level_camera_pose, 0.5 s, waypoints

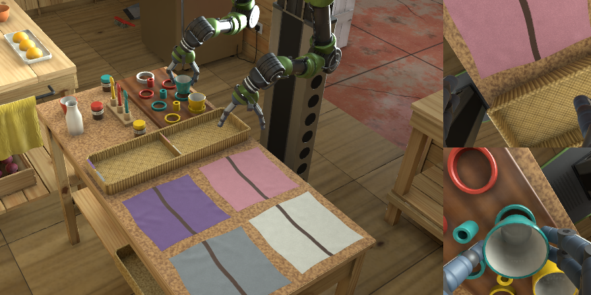R -115 1087 1827, 0 100 0, 100 0 8, 56, tips 0 -40 145, 12 33 146, -12 34 147. L 107 1057 1495, -5 100 -2, -100 -5 -8, 126, tips 0 75 145, 12 -74 147, -12 -74 147. Base. Camera 1183, 2 61 79, 100 -3 0
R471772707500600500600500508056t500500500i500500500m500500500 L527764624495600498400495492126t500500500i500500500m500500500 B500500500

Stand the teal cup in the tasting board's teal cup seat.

R471774706500600500600500508042t500511498i500490498m500490498 L527764624495600498400495493126
